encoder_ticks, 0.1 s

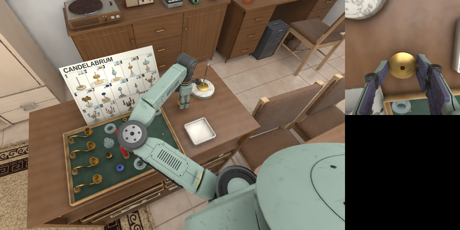R joints -48 101 80 102 77 97 37, 717 -36 54, 0 0 -100, -100 5 0, 53. Torso joints 616. Base. Camera 211 206 763, 52 -19 -83, -32 -95 2
1501,3196,2962,3209,2927,3150,2474,53,616,0,0,2048

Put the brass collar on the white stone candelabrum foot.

1502,3206,2950,3202,2916,3160,2476,47,616,0,0,2048
